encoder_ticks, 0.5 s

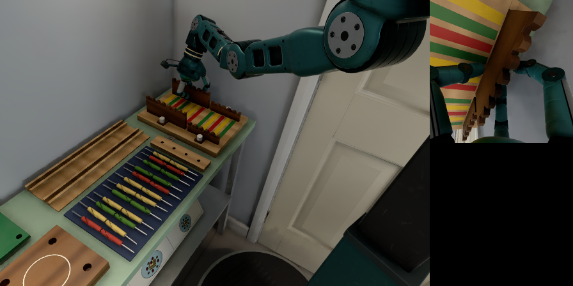R joints 11 51 41 24 -100 63, 641 -91 59, 16 -23 -96, 26 -93 27, 43, tips 0 -35 141, 24 14 152, -23 13 153. Torso joints 653. Base. Camera -108 453 653, 54 -50 -67, -60 -79 10
2171,2633,2518,2324,916,2770,43,0,-35,141,24,14,152,-23,13,153,653,0,0,2048

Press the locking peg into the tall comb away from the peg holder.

2179,2576,2621,2326,870,2783,44,0,-35,141,24,14,152,-23,13,153,653,0,0,2048
